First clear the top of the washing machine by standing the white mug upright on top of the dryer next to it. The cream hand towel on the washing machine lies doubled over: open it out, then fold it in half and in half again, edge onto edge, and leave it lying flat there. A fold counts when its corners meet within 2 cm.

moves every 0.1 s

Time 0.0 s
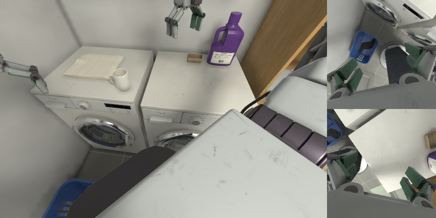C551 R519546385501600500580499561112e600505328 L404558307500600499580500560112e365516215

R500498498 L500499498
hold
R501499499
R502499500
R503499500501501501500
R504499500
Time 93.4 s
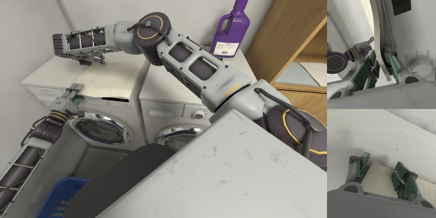C551 R402595420501567574600499500069e495537343 L398602364514495599501600505022e379607207

R504498499500500500490
R506498499500500501490
R506499498500500501490
R505499498500500500490
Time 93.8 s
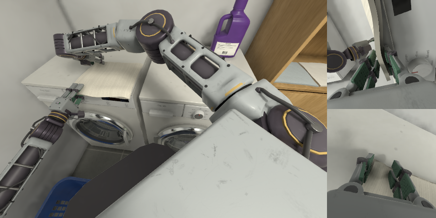C551 R404594420500567574600499500049e497535344 L398602364514495599501600505022e379607207

R505500499500500500490
R505499499499500500490
R505499499499500500490
R504499499500500500490
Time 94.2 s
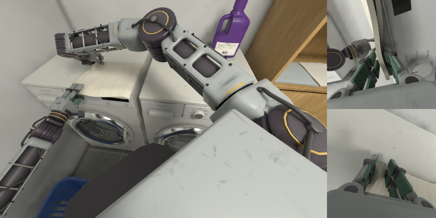C551 R405594420501567574600499500029e499535345 L398602364514495599501600505022e379607207

R505499500500500500490
R505499500500500499490
R505499500500500499491
R504500500500500497494
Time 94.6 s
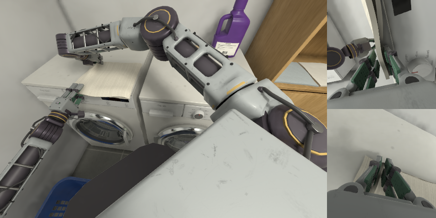C551 R407594420502567574600497500010e500534346 L398602364514495599501600505022e379607207

R504500500500500495495
R503499499500500495500
hold
hold
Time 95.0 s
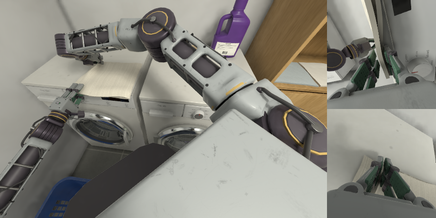C551 R408594420506567574600492500005e498535345 L398602364514495599501600505022e379607207

R502499500500500500490
R502498500
R504495501
R507491502
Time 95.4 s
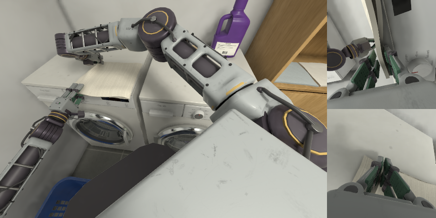C551 R408594420506567574600492500005e499534345 L398602364514495599501600505022e379607207

R510485504
R511483506
R509487507
R506493509
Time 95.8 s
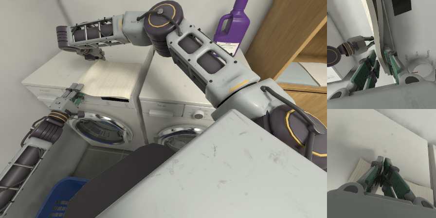C551 R412588422505567574600492500005e502531347 L398601364514495599501600505022e379607207

R503498509
R501500506
R500499502
R501498500
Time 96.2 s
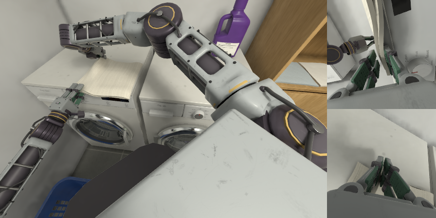C551 R412588425506567574600492500005e502533346 L398602364514495599501600505022e379607206

hold
hold
hold
R502501500500500503508
R502504500500500506510
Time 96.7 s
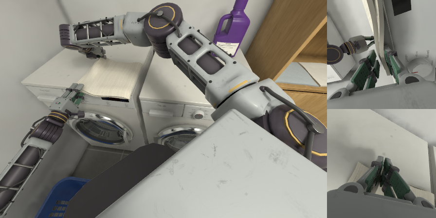C551 R412589426504567574600494500006e503533347 L398602364514495599501600505022e379607207

R501504500500500506508
R500502499500500504509
R499500500
R498500499500499500516
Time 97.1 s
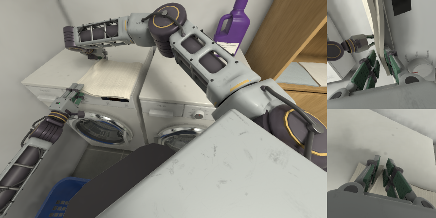C551 R412591426500567574600500500024e505533348 L398602364514495599501600505022e379607207

R498500499
R497499500
R491499501
R483499501501499501503
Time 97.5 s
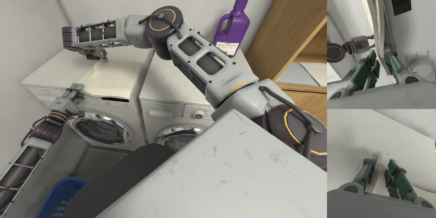C551 R409591426500567574600499500030e502535347 L398602364514495599501600505022e379607207

R478498501501498501500
R478497500500498500506
R482492497500498500500
R490487493501499500505
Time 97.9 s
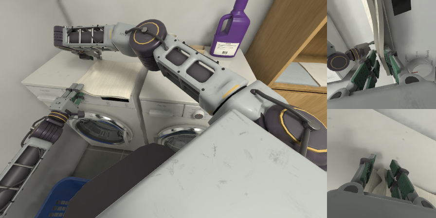C551 R400590427498567574600499503040e492540340 L398602364514495599501600505022e379607207

R500479487e502487498
R508473482e514477506
R511475484e515480506
R509482488 L501499500
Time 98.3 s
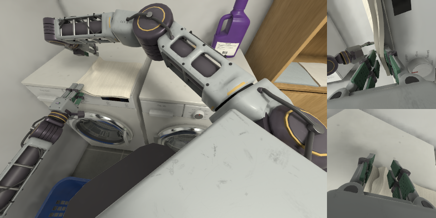C551 R401581421498566575600500503045e496531342 L398601364514495599501600505022e379607207

R505491494499500500500
hold
hold
hold
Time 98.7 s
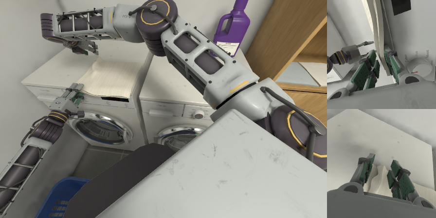C551 R402579419498567574600500503045e498529343 L398601364514495599501600505022e379606207

hold
hold
R502497499
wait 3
R503499500500500500488 L501499500500500500494
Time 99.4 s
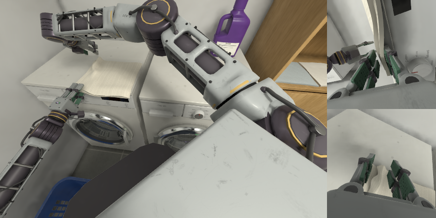C551 R402578419498567574600500503045e498529343 L398601364514495599501600505022e379606207

R504501502500500500476 L501499500500500500488
R506502503500501500500 L501500500
R506502503500501500481 L501501500499500501496
R506502504500501501500 L501501500
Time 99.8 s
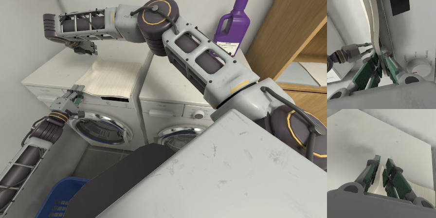C551 R403580421498567574600500503012e499529344 L398602364514495599501600504006e379606207

R507502504500501501487 L501500500
R507503503500501500500
R507503503500501500500 L501500500499499500500
R507506502500501500500
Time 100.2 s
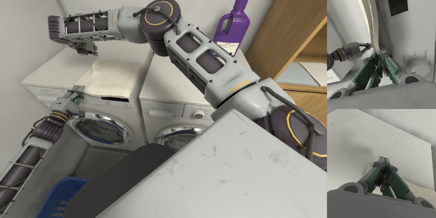C551 R405582422499567574600500501000e500530345 L398603364513496599500600504006e379606207

R506508500
R506510499 L501499500
R505510499
R503510499
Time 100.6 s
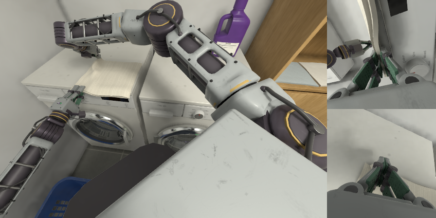C551 R407586423499567574600500501000e502532346 L398603364513496599500600504007e379606207

R500509499
R497507500
R495506500
R493505500
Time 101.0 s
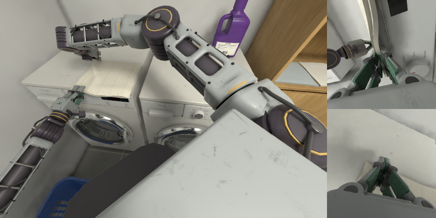C551 R406590423500567574600500500000e500534346 L398603364513496599500600504007e379607207

R492505500
R493504501
R494501500
R498499499
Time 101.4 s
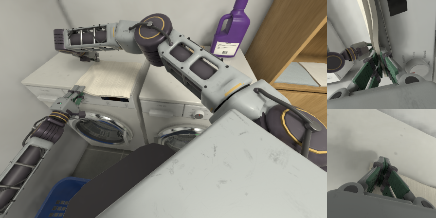C551 R402592424500567574600500500000e495538343 L398603364513496599500600504007e379606207

hold
hold
hold
hold
R502493498
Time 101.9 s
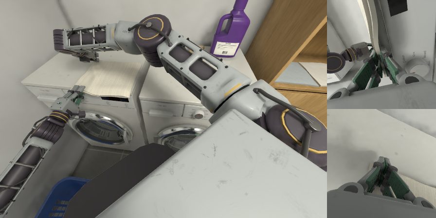C551 R402592423500567574600500501000e495538343 L398603364513496599500600504007e379606207

R502487498e496495497
R502480497
R503476496500501500500
R504479496
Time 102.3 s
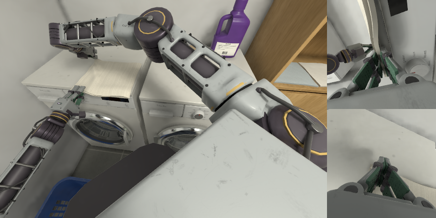C551 R403585422500567574600500500000e496534343 L398604364513496599500600504007e379607207

R502485497
R502492498
hold
hold
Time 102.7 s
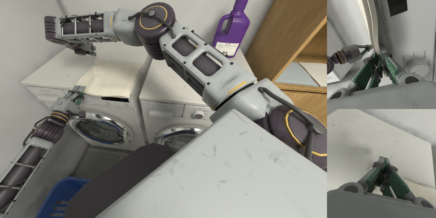C551 R403581422500567574600500500000e497532343 L398604364513496599500600504007e379607207

hold
R496504497503500501500
R491510495506500501500
R487515492507500500500
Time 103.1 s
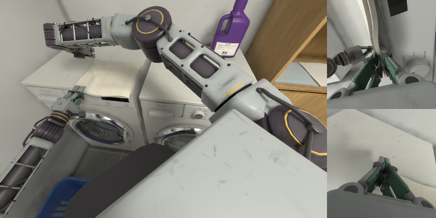C551 R400585421500563578600501500000e495533342 L398604364513496599500600504007e379607207

R487515492508500500500
R491513497506499500500
R497509504503500500500
R501506508
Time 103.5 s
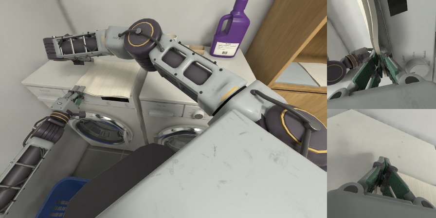C551 R396591421500557582600500499000e490539338 L398604364513496599500600504007e379607207

R502504509
R502503509
R502503509
R502503507
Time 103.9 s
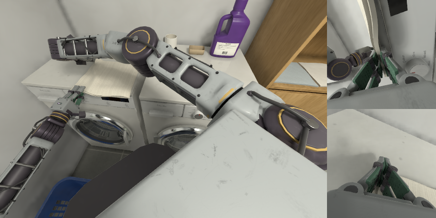C551 R396593425501557582600500499000e487543337 L398604364513496599500600504007e379607207

R502501505
R502499502501499501500
hold
hold
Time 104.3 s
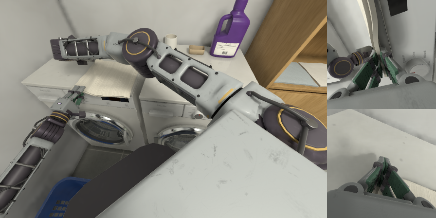C551 R396593426499557582600501500000e487544337 L398604364513496599500600504007e379607207

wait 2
R502499499
hold
R502500498
R502500499
R502500501
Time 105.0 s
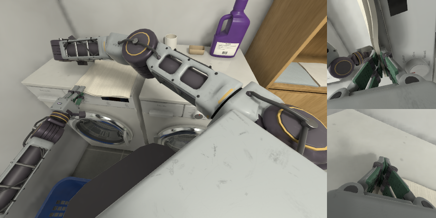C551 R396594427499557582600501500000e487544337 L398604364513496599500600504007e379607207

R502499503
R502499505
R502500506
R502500506
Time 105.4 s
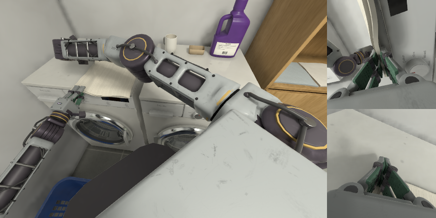C551 R396595429500557582600500500000e485547335 L398604364513496599500600504007e379607207

R502499506
R502499505
R502499503
hold
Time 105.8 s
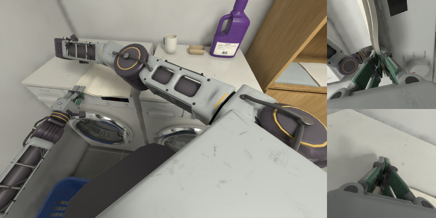C551 R395595432500557582600500500000e481551331 L398604364513496599500600504007e379607207

hold
R504498499
hold
hold
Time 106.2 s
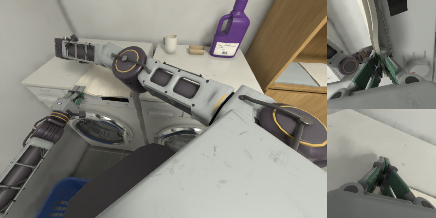C551 R395595432500557582600501500000e480552329 L398604364513496599500600504007e379607207

R504495496
R503492495500500500510
R503489494500500500507
R502487490499500500508
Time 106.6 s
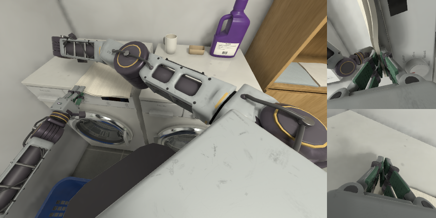C551 R395592431500557582600500500004e481550331 L398604364513496599500600504007e379607207

R504483490498500500500
R506482489498500500511
R507482488497500500500
R508482489497500500500
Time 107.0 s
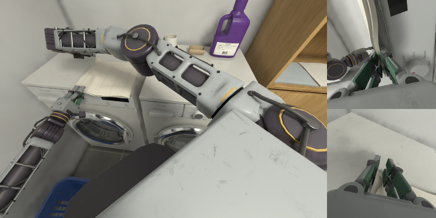C551 R396585426500560580600500500018e487541336 L398604364513496599500600504007e379607207

R507484491497501500500
R505488493
R503494495
hold
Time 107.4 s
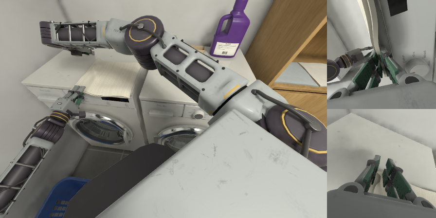C551 R397582424500561579600500500018e490537339 L398604364513496599500600504007e379607207

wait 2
R502498499
R502499499499500500491
R503502499
R504505498499499500482
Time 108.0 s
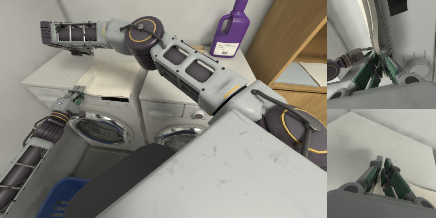C551 R397583424500562578600500500006e490538339 L398604364513496599500600504007e379607207

R504508498498499500500
R505509498498500500500
R504510498498500500500
R504509498
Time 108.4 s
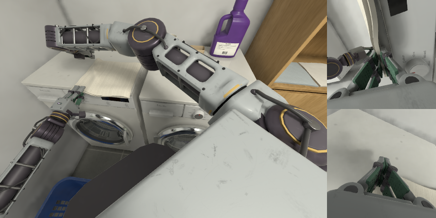C551 R398587423500564577600500500000e491539340 L398604364513496599500600504007e379607207

R505508498
R507506499e501501501
R510503499
R512499499
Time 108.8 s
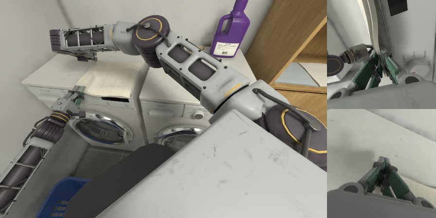C551 R401590423500564577600500500000e494538342 L398604364513496599500600504007e379607207

R513499498
R512499499
R512500499
R512501499
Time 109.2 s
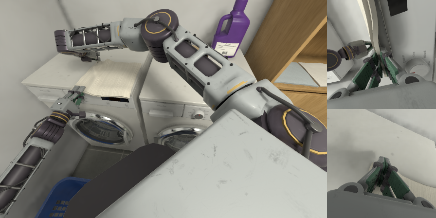C551 R406590423499564577600500501000e500536346 L398604364513496599500600504007e379607207

R512501499
R510502499
R509502499
R506502498
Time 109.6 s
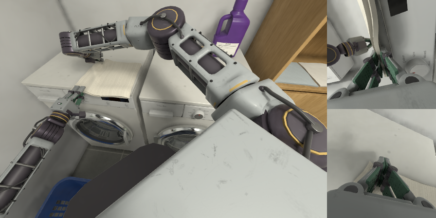C551 R409591422500564577600500501000e504535348 L398604364513496599500600504006e379607207

hold
hold
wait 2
R502500500
R503502501
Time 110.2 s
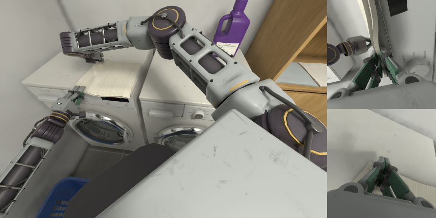C551 R410592422500564577600500500000e505535348 L398604364513496599500600504007e379607207

R501502502
R498501502
R494500501
R492499501
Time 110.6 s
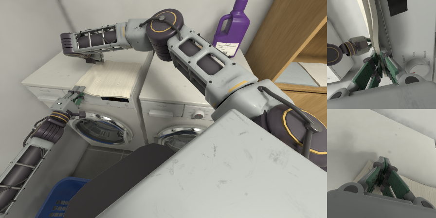C551 R408593423500564577600500500000e503536348 L398604364513496599500600504006e379607207

R491499501
R491499501
R491498501
R491498501
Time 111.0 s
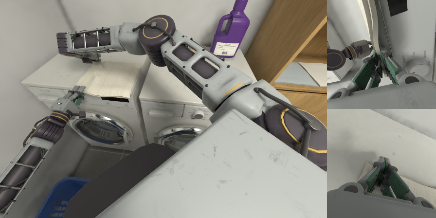C551 R404593424500565576600500500000e497539345 L398604364513496599500600504007e379607207

R490499500
R491498500
R492495500
R494491499
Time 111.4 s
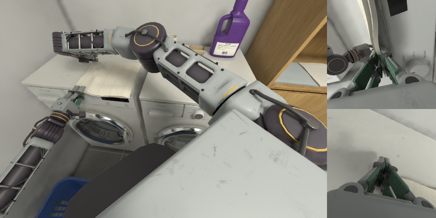C551 R399593425500565576600500500000e491542340 L398604364513496599500600504007e379607207

R497483497501500500500
R500475495
R501474495501500500500e498489495
R502479496
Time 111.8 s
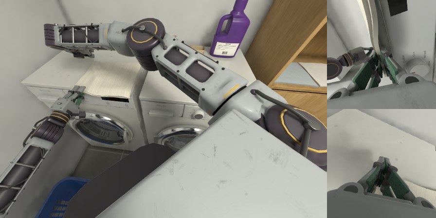C551 R398584424500564577600500500000e491538339 L398604364513496599500600504007e379607207

R501488497501500500500
hold
hold
hold
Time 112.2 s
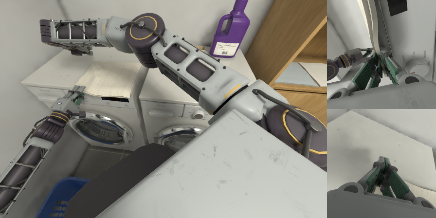C551 R398582423500563578600500500000e491536339 L398604364513496599500600504007e379607207

hold
hold
R502507500
R501515501500500501500
R501521501
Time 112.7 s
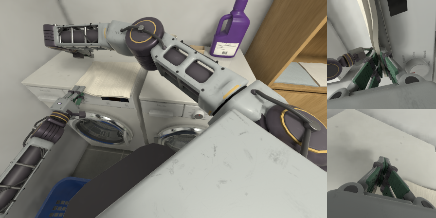C551 R397586424500563577600500500000e490538339 L398604364513496599500600504007e379607207

R501521500
R501519499
R502513499
hold
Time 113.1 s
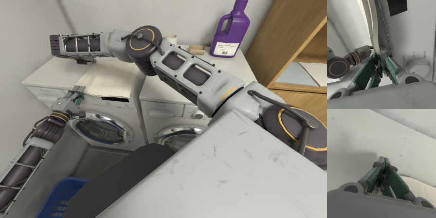C551 R397594424500563578600500500000e489543339 L398604364513496599500600504007e379607207

R502500499
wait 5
R502499499
hold
hold
R502500499
hold
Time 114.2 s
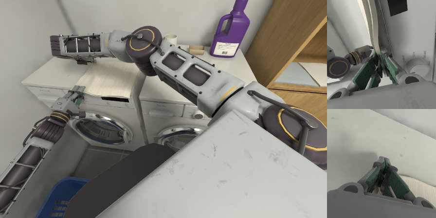C551 R397594424500563578600500500000e489543339 L398604364513496599500600504007e379607207

hold
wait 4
R503499501
R503500504
R503500506
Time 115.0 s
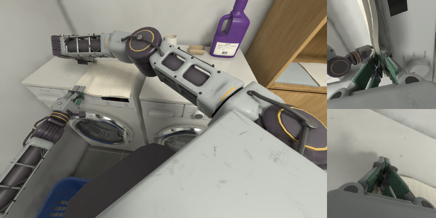C551 R397595425500563578600500500000e489544339 L398604364513496599500600504007e379607207

R503499506
R503500506
R503500506
R503499505
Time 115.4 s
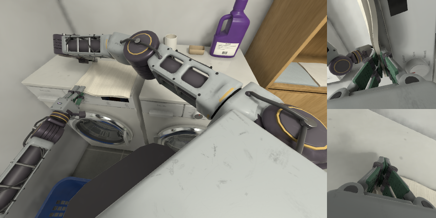C551 R398595428500563577600500500000e487545338 L398604365513496599500600504007e379607207

R503499504
hold
hold
hold
R504499501501500500500
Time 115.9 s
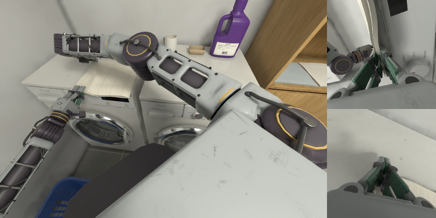C551 R398595428500563577600500500000e487546337 L398604365513496599500600504007e379607207

R504499503
R504499505502500500500
R504499506
R504499505502500500500
